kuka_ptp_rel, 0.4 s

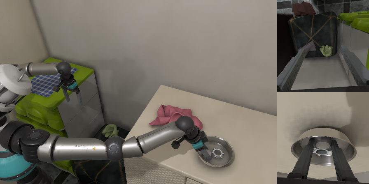R joints 75 70 -41 32 -131 74 -166, 370 -747 30, 26 -43 -86, 85 53 -1, 36. L joints 93 19 -83 94 93 -98 75, 400 0 17, 0 0 -100, 0 100 0, 80. Torso joints 169. Camera -253 -767 878, 66 36 -65, 45 -89 -4

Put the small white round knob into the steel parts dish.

R: PTP_REL {A1 -1.07, A2 0.60, A3 0.28, A4 1.25, A5 0.78, A6 -0.02, A7 0.63}
R: GRIP(48.3)
